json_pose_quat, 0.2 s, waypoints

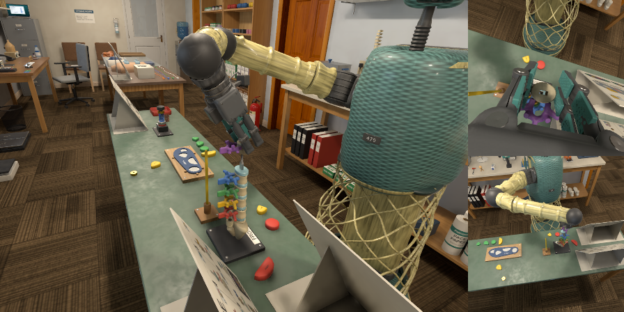R 688 -93 1065, -52 10 -85, 19 98 0, 39. Base. Camera 1103 365 1316, -57 -70 -44, -78 62 3
{"arm": {"position": [0.688, -0.093, 1.065], "rotation": [0.273, -0.094, -0.957, -0.025], "gripper": 0.039}, "base": [0.000, 0.000, 0.000]}

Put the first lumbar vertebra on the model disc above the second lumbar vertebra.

{"arm": {"position": [0.691, -0.093, 1.063], "rotation": [0.273, -0.098, -0.957, -0.026], "gripper": 0.029}}
